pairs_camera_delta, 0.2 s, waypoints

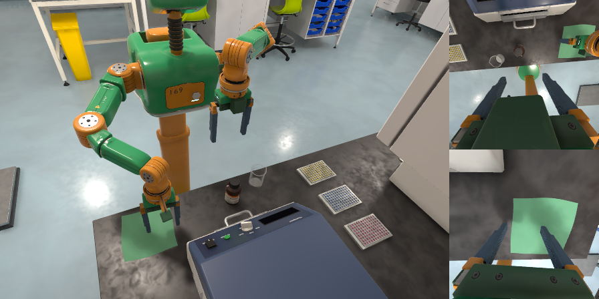R -181 222 760, -7 75 65, -94 17 -29, 73. L 11 -43 706, -7 71 70, -91 25 -34, 80. Camera 735, 7 -71 -70

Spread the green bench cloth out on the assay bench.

R: position x=+0 y=+6 z=+6 rotation rx=-0.3 ry=+0.2 rz=-0.2 | L: position x=-1 y=-1 z=+0 rotation rx=-0.1 ry=+0.0 rz=+0.0
